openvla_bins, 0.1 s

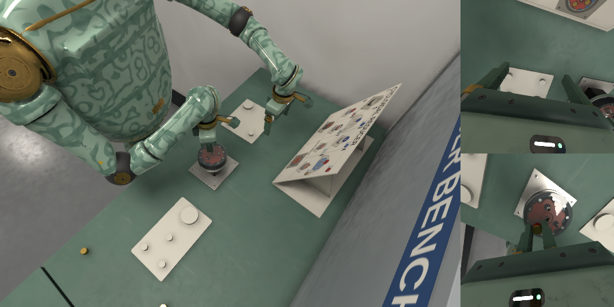R -69 -27 836, 0 54 84, 10 84 -53, 19. L 166 -115 894, 1 54 84, -64 65 -41, 108. Base. Camera 806, -1 -54 -84

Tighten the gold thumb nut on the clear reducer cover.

128 128 128 128 105 92 78 128 128 128 128 128 128 250 128 128 128
